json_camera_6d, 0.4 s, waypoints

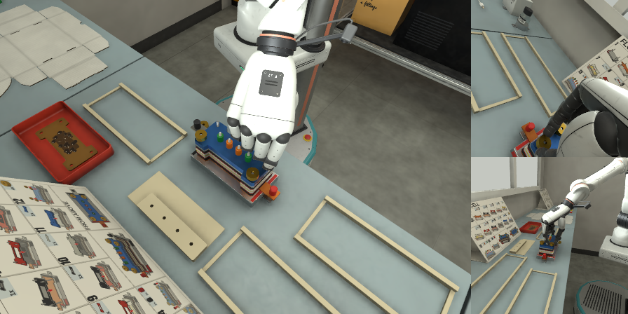R 67 -6 566, -2 57 82, -20 80 -57, 8, tips 22 46 177, 22 88 178, 10 64 89, -14 60 80, -31 59 72. Base. Camera 561, 2 -57 -82
{"arm": {"position": [0.067, -0.006, 0.566], "rotation": [0.979, 0.177, -0.099, -0.202, 0.800, -0.566], "gripper": 0.008, "thumb": [0.022, 0.046, 0.177], "index": [0.022, 0.088, 0.178], "middle": [0.010, 0.064, 0.089], "ring": [-0.014, 0.060, 0.080], "little": [-0.031, 0.059, 0.072]}, "base": [0.000, 0.000, 0.000]}

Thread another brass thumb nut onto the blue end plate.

{"arm": {"position": [0.067, -0.006, 0.565], "rotation": [0.979, 0.177, -0.099, -0.202, 0.799, -0.566], "gripper": 0.017, "thumb": [0.021, 0.039, 0.177], "index": [0.021, 0.094, 0.179], "middle": [0.010, 0.063, 0.092], "ring": [-0.014, 0.059, 0.082], "little": [-0.030, 0.058, 0.075]}, "base": [0.000, 0.000, 0.000]}
